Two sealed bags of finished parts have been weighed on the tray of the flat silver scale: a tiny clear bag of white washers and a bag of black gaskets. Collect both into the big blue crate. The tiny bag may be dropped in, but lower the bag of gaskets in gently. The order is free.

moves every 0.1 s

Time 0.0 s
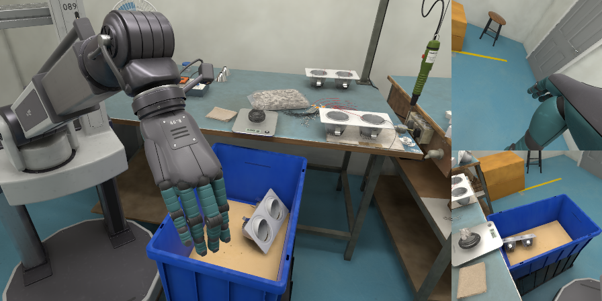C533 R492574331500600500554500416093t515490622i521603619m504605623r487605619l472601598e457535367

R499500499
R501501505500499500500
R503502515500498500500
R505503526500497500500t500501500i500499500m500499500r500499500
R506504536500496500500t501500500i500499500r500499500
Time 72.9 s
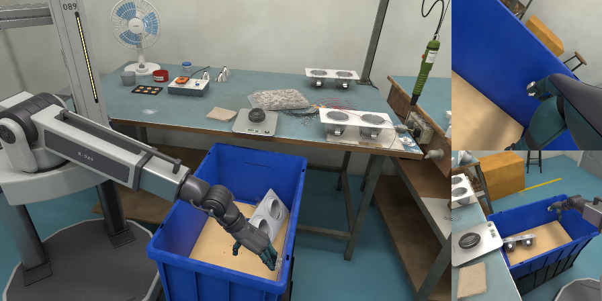C533 R524693409499600500596500474093t515490622i523601620m503605623r487605620l472602598e473635419

R504500504i487487501
R504500510m516510495
R505500515i487488501
R505500517
R505500518i493497499m509502499
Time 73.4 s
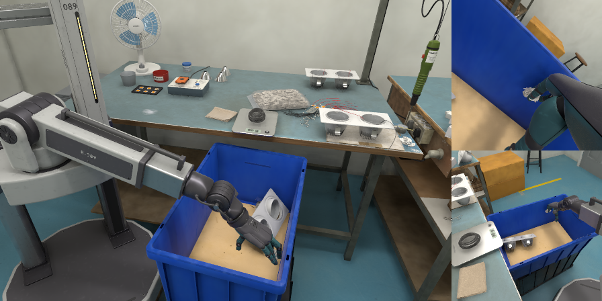C533 R526693415500600499596500473093t515490622i512588622m515615618r487605620l472602598e475635424

R506499518i497503499m502497502
R506499518i499504499m492493504
R505500518i500504499m488492504
R505500518i502503499m489492503r502501499
R506500518i503503500m492493502r503502499
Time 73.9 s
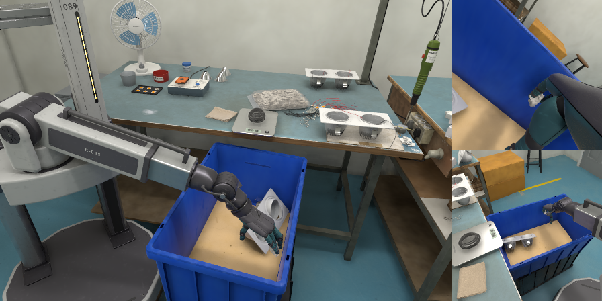C533 R530693425500600499596500474093t515490622i514594620m507609622r486604620l472602598e478635433

R506499518m495493501r503503498
R505499517i503502500m496494501
R504500513i504502500
R503500509i505504499r499499500
Ri504504499m500498500r499498501
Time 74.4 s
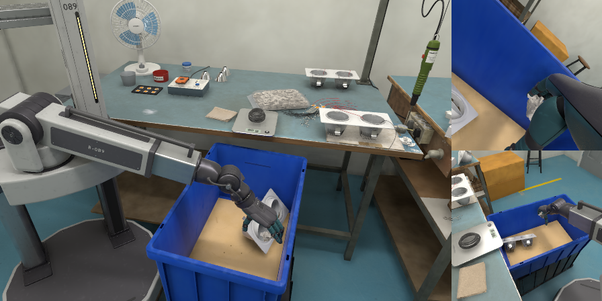C533 R532693433500600499596500474093t515490622i519595621m502604623r488606619l472602598e481635439

Ri503504499m501498500r499499501
hold
Ri501502500
Ri501501500m501499501
Ri501500500
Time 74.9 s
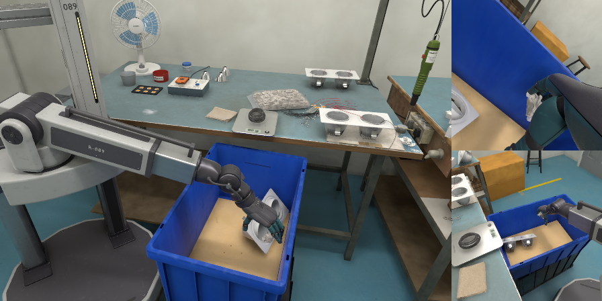C533 R532693434500600499596500474093t515490622i522597621m503604623r487605619l472602598e481635440

Ri500500499
Ri499500500m501499500
hold
Ri499499501m501500500
Ri499499500m501500500
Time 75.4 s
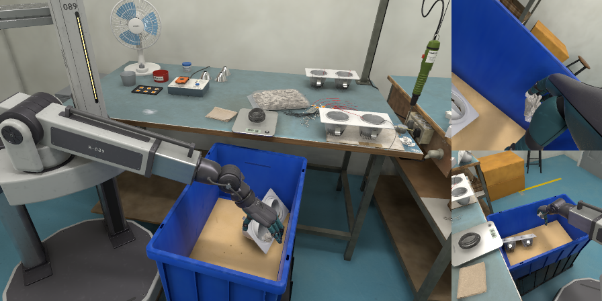C533 R532693434500600499596500474093t515490622i521597621m504604623r487605619l472602598e481635440

Rm500501500
hold
Ri500505499
Ri500507499
Ri500507499
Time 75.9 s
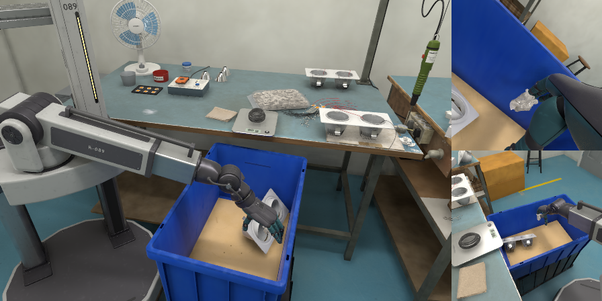C533 R532693434500600499596500474093t515490622i521599620m504605623r487605619l472602598e481635440

Ri500505499
Ri500503499
Rm500501499
hold
Ri499499500
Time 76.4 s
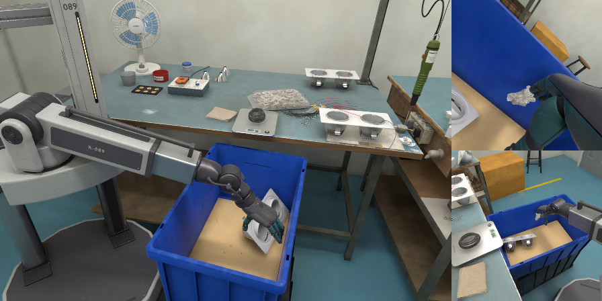C533 R532693434500600499596500474093t515490622i522606618m504604623r487605619l472602598e481635440

Rm500501500
Rm501502500
Ri499497501
hold
Ri498496501m501503499
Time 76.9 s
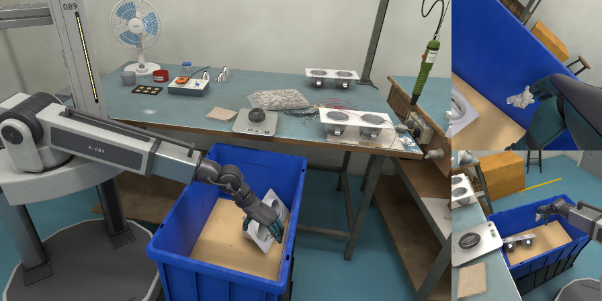C533 R532693434500600499596500474093t515490622i522604619m504605623r487605619l472602598e481635439

Rm500501500
Ri499499500
hold
Ri499502499
Ri499501500m501497501
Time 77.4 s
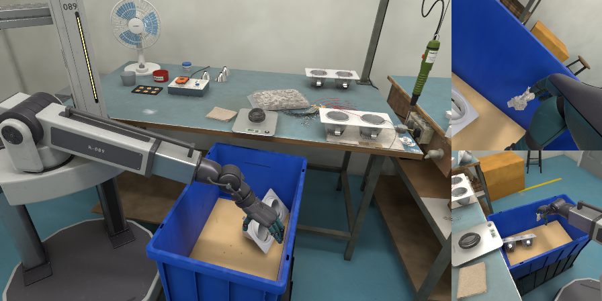C533 R532693434500600499596500474093t515490622i521601619m503608622r487605619l472602598e481635440

Ri499500500
Ri500498501m501496501
Ri500498501m501497500
Ri500499500
Rm500499500
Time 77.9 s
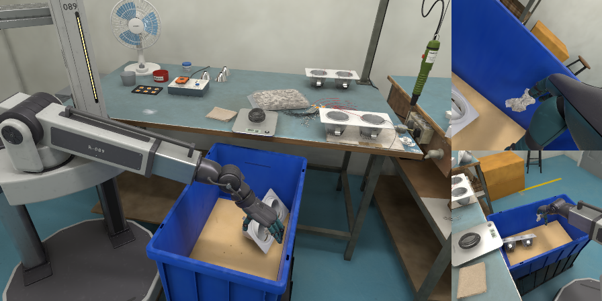C533 R532693434499600499596500474093t515490622i521595621m505605623r487605619l472602598e481635439

hold
hold
Ri500502500m500499500
Ri500501500
Ri500503500
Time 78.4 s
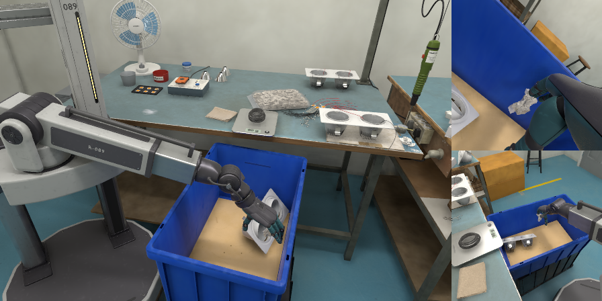C533 R532693434499600499596500474093t515490622i521595621m504605623r487605619l472602598e481635439

Ri500503499
Ri500504499
hold
hold
Ri500500499
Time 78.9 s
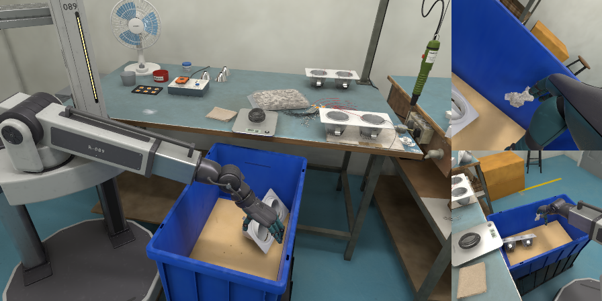C533 R532693434500600499596500474093t515490622i521599620m504605622r487605619l472602598e481635440

Ri500499500
Ri500502500
Ri500507499
Ri499508498
Ri499507498
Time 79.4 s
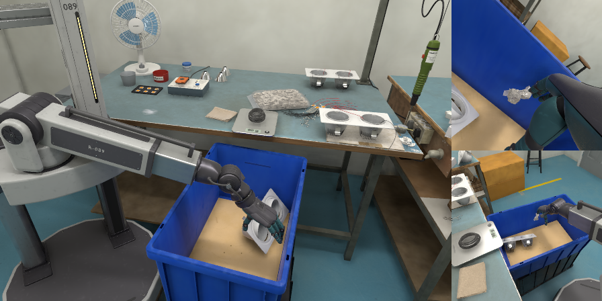C533 R532693433499600499596500474093t515490622i521600620m504606622r487605619l472602598e481635439

hold
Ri500504498m500498501
Ri501504498
Ri501505498m500496502
Ri501505498m500494501
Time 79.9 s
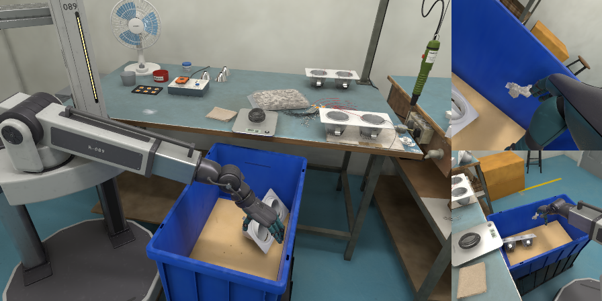C533 R532693434500600499596500474093t515490622i520602619m504609622r487605619l472602598e481635440

Ri501503499
Ri502502500m499492502
Ri502502500m499492502
Ri502501500m499492502
Rm499492501
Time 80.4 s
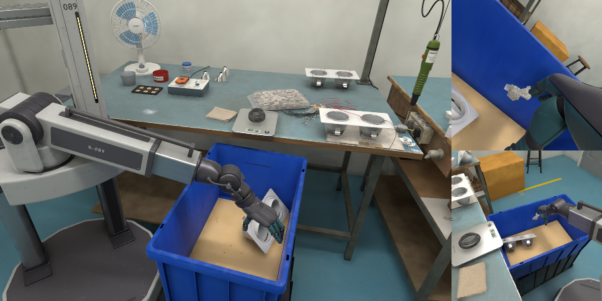C533 R532693434500600499596500474093t515490622i520598621m505607623r487605619l472602598e481635440

hold
hold
Ri502504499m498494501
hold
hold
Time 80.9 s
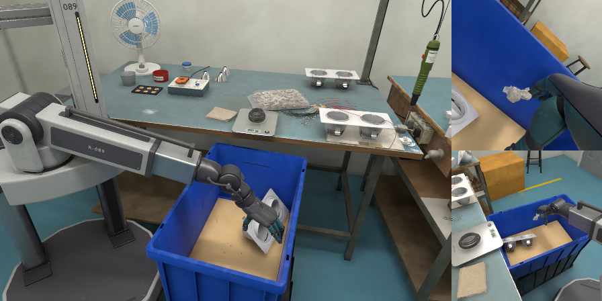C533 R532693434500600499596500474093t515490622i521595621m504605623r487605619l472602598e481635440

Ri502505499
hold
Ri501503499
Rm501500500
Ri499503499m501504499
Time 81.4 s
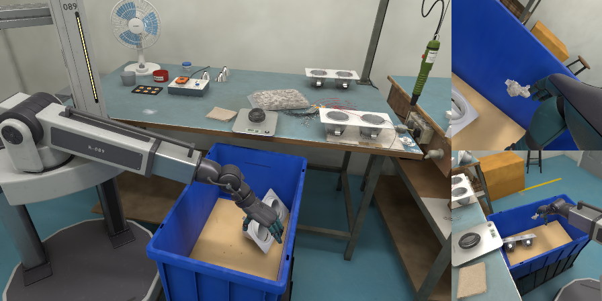C533 R532693434500600499596500474093t515490622i523600620m503600624r487605619l472602598e481635440

Ri499503499m501505499
Ri498503499
Ri499502500
hold
hold
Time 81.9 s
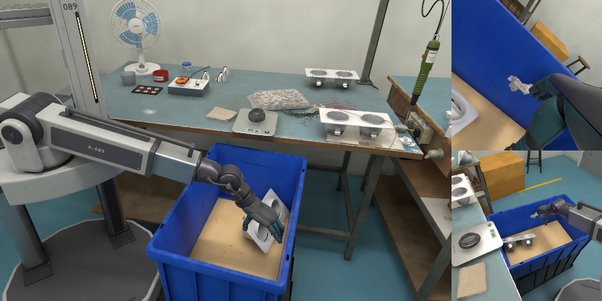C533 R532693434500600499596500474093t515490622i521604619m504605623r487605619l472602598e481635440

hold
hold
hold
hold
hold
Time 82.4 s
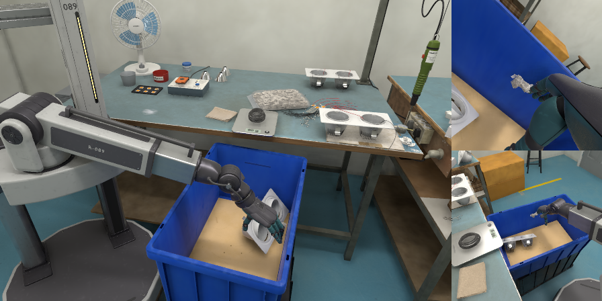C533 R532693434500600499596500474093t515490622i521604619m504605623r487605619l472602598e481635440

hold
hold
hold
hold
hold
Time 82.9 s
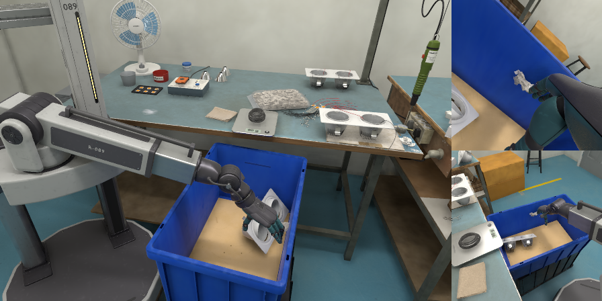C533 R532693434500600499596500474093t515490622i521603619m504605623r487605619l472602598e481635440

hold
hold
hold
hold
hold
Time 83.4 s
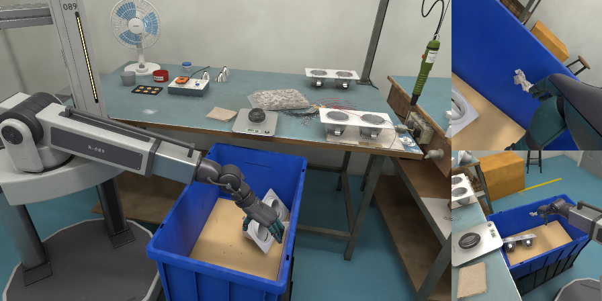C533 R532693434500600499596500474093t515490622i521603619m504605623r487605619l472602598e481635440

hold
hold
hold
hold
hold
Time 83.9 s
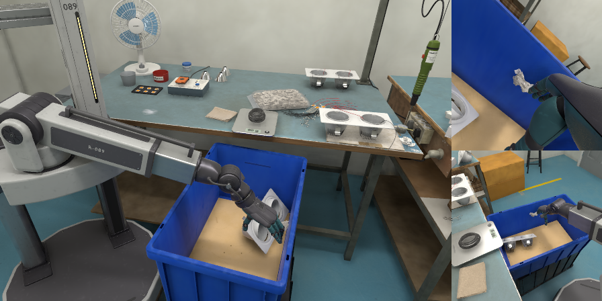C533 R532693434500600499596500474093t515490622i521604619m504605623r487605619l472602598e481635440

hold
hold
hold
hold
hold
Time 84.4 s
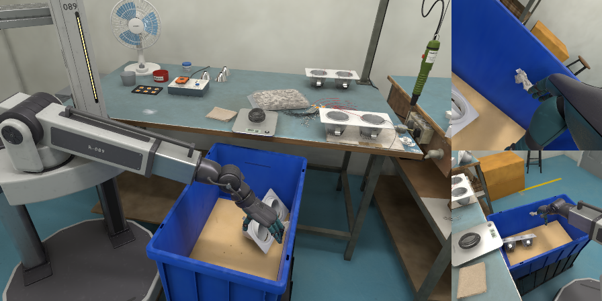C533 R532693434500600499596500474093t515490622i521603619m504605623r487605619l472602598e481635440

hold
hold
hold
Rm501500500
Ri499502499
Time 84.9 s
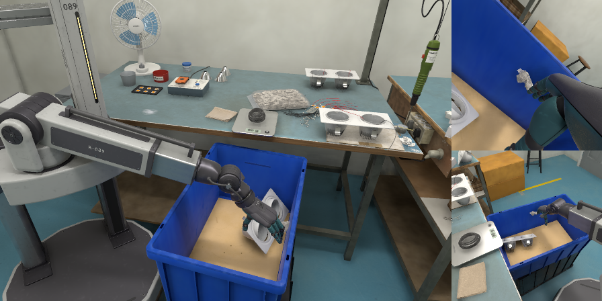C533 R532693434500600499596500474093t515490622i522603619m503605623r487605619l472602598e481635440

hold
hold
hold
hold
hold
